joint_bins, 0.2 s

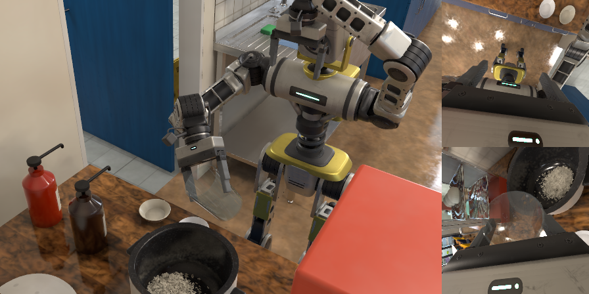R joints 70 16 -35 81 -118 84 -137, 602 -34 1198, 46 58 -68, 18 -80 -57, 87. L joints 142 10 -80 76 -40 115 -98, 279 6 1404, 0 0 -100, 0 -100 0, 110. Torso joints 487. Camera 1303 384 1923, -70 -40 -59, -52 85 5

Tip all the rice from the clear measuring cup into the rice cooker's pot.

118 156 131 165 128 135 124 180 128 128 128 128 128 128 128 255 128
